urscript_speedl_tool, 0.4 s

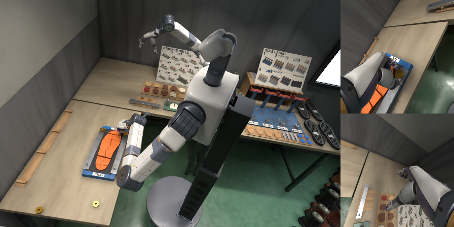R -38 634 1244, 0 100 0, -90 0 44, 96, tips 15 -12 123, 21 106 124, 4 106 125, -13 107 122, -28 104 102. L -113 1013 860, 0 100 0, 79 0 -62, 14, tips 14 -26 124, 16 -66 125, 7 -45 70, -10 -41 62, -22 -41 55. Camera 1066, 11 68 73, 99 -16 0

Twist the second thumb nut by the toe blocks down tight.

speedl(in_tool([0.000, 0.000, 0.000, 0.00, 0.00, 0.00]), a=5) # right
rq_move(0) # right
set_thumb([0.000, 0.000, 0.000]) # right
set_index([0.000, 0.000, 0.000]) # right
set_middle([0.000, 0.000, 0.000]) # right
set_ring([0.000, 0.000, 0.000]) # right
set_little([0.000, 0.000, 0.000]) # right
speedl(in_tool([0.000, 0.000, 0.000, 0.00, 0.00, 0.00]), a=5) # left
rq_move(255) # left
set_thumb([-0.010, -0.008, -0.001]) # left
set_index([0.011, 0.005, -0.001]) # left
set_middle([0.000, 0.000, 0.000]) # left
set_ring([0.000, 0.000, 0.000]) # left
set_little([0.000, 0.000, 0.000]) # left
